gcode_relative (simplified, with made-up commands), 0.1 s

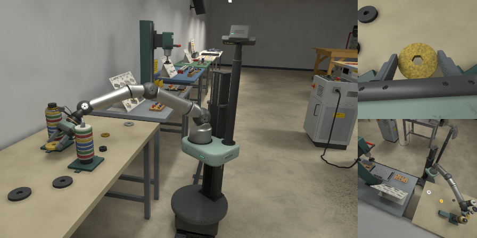R 869 -186 83, 77 11 -63, 14 -99 0, 75. Base. Camera 1170 996 601, -65 -69 -33, -74 67 3

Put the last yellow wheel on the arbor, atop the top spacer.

G91 G1 X-8.6 Y3.2 Z20.2 A-0.1 B-0.1 C2.5 S64.9
